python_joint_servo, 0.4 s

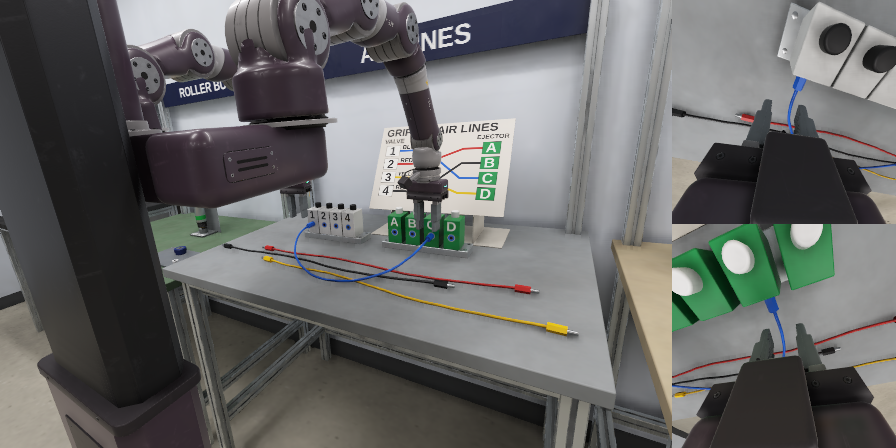R joints 4 67 15 65 0 31 4, 548 -220 924, 2 0 -100, -14 -99 0, 35. L joints 4 69 14 64 0 33 2, 553 224 925, 1 0 -100, 12 -99 0, 35. Torso joints 890. Base. Camera -306 -497 1200, 80 53 -28, 53 -84 -8
right.servo_j([0.063, 1.177, 0.266, 1.140, 0.000, 0.540, 0.076])
right.gripper.move(0.035)
left.servo_j([0.073, 1.201, 0.244, 1.112, 0.005, 0.571, 0.043])
left.gripper.move(0.035)
torso.move(0.890)
base.move(0.000, 0.000, 0.000)

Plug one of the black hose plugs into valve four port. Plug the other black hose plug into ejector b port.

right.servo_j([0.125, 0.992, 0.408, 1.391, 0.014, 0.344, 0.473])
left.servo_j([0.221, 1.020, 0.380, 1.357, 0.008, 0.394, 0.364])
